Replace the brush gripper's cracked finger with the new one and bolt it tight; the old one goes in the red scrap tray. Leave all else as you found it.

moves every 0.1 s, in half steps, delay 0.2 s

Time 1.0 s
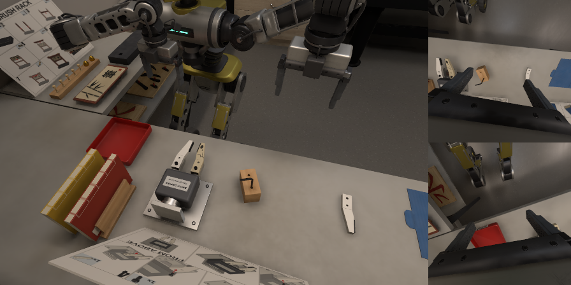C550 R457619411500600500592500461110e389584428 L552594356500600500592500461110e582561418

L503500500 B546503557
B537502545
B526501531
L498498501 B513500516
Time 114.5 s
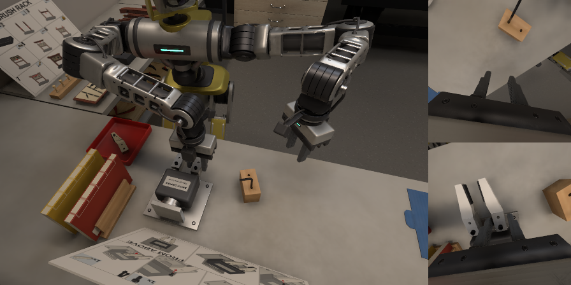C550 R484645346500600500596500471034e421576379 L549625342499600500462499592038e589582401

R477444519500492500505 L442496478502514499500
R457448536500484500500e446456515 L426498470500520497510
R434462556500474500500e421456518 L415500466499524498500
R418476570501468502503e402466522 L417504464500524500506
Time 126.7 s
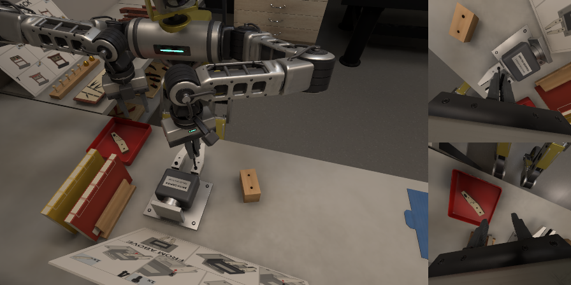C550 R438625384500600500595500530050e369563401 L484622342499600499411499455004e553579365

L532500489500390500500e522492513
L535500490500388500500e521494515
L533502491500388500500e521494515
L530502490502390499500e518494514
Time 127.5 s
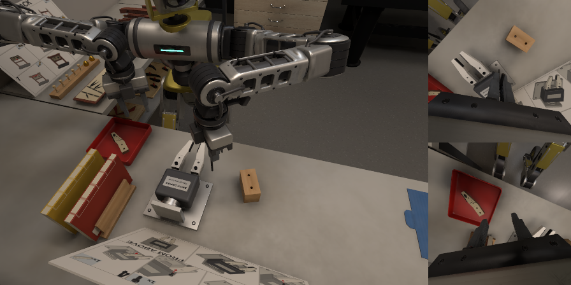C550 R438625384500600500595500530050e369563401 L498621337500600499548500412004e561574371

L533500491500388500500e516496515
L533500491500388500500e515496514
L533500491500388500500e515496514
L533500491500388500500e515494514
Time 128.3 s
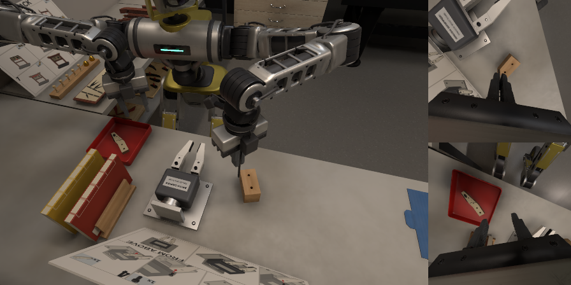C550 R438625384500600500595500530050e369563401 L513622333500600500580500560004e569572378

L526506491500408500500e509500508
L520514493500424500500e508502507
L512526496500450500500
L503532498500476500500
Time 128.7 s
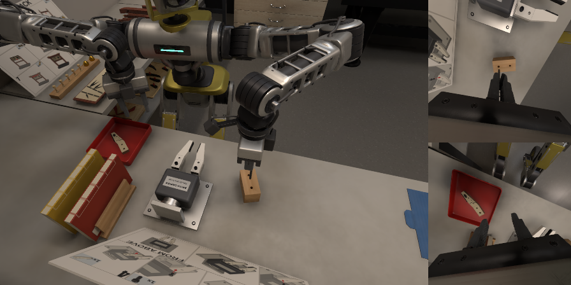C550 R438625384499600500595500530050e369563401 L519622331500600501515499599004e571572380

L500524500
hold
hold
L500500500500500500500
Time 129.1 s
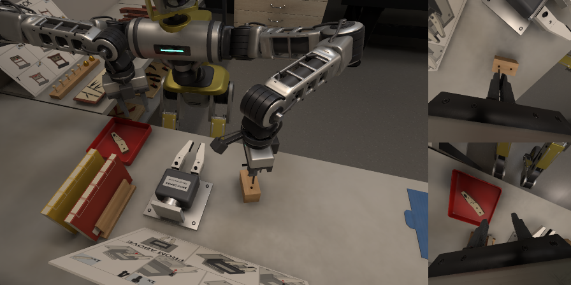C550 R438625384499600500595500530050e369563401 L521628330500600501490499600004e572574380

hold
L499508498
L499518498
L499522498
L499520498
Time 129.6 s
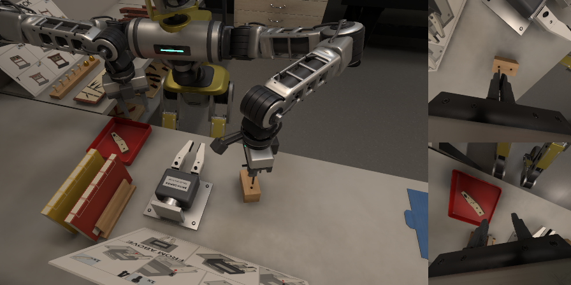C550 R438625384499600500595500530050e369563401 L521629330500600501490499600004e572574380

L500516500
L501514502
L500512500
L500508500
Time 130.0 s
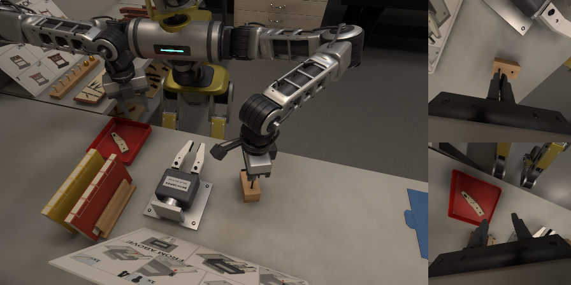C550 R438625384500600500595500530050e369563401 L520633330500600501490499600004e572575379

hold
hold
L500512500
L500522500
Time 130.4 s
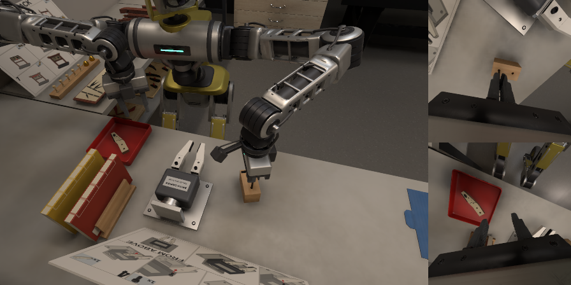C550 R438625384499600500595500530050e369563401 L520635330500600501490499600004e572576379

L500528500
L500528500
L500526500
L501520502
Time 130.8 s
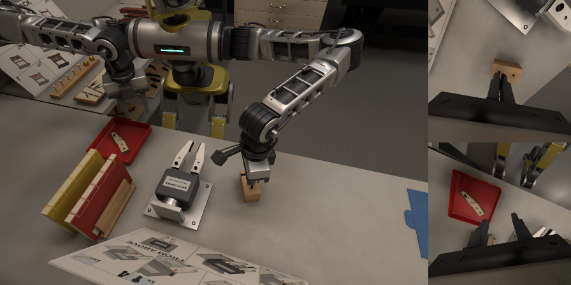C550 R438625384499600500595500530050e369563401 L520639330500600501490499600004e572578379

L500514500
L500508500500500500524
hold
hold
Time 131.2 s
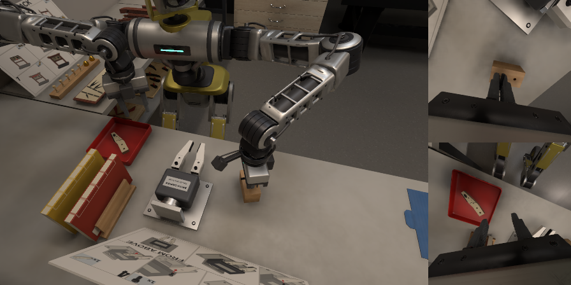C550 R438625384499600500595500530050e369563401 L520644330500600501490499600004e573579378

hold
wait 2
L500478497e497484502
L500454497500500500505
L500432503
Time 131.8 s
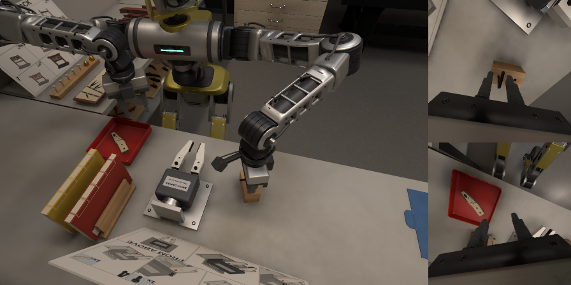C550 R438625384499600500595500530050e369563401 L520644330500600501490499600028e573580378

L503420510500500500533
L507414522
L509420533500498500517
L510438530
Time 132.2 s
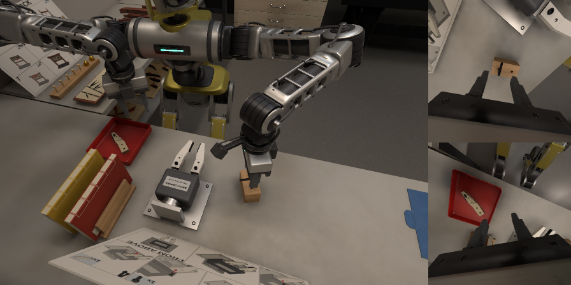C550 R438625384500600500595500530050e369563401 L521633330500600501490499600048e573575380

L508456521e507484517
L505478511
hold
hold
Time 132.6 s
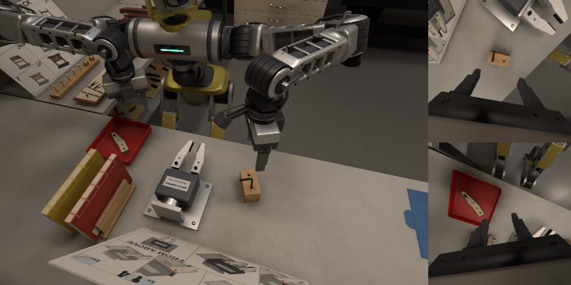C550 R438625384500600500595500530050e369563401 L523616337500600500490500599080e575571385

hold
hold
hold
hold
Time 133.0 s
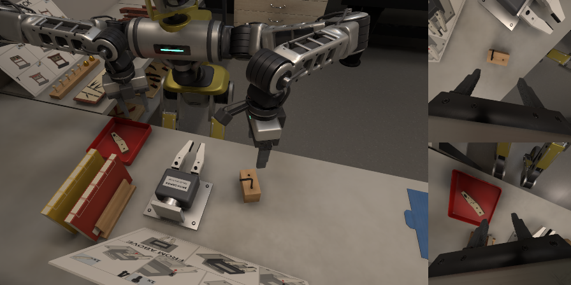C550 R438625384500600500595500530050e369563401 L523615337500600500490500599080e575570385

hold
hold
hold
hold
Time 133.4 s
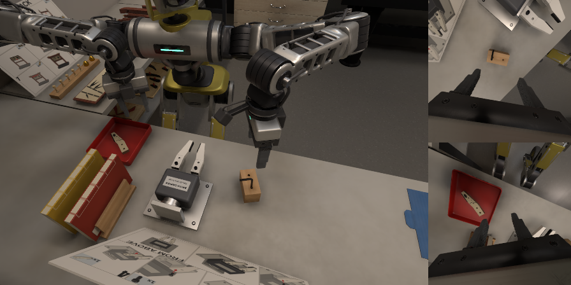C550 R438625384499600500595500530050e369563401 L523615337500600500490500599080e575570385

hold
hold
hold
hold
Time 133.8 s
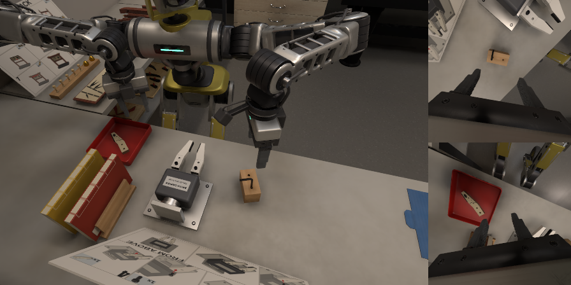C550 R438625384499600500595500530050e369563401 L523615337500600500490500599080e575570385

done
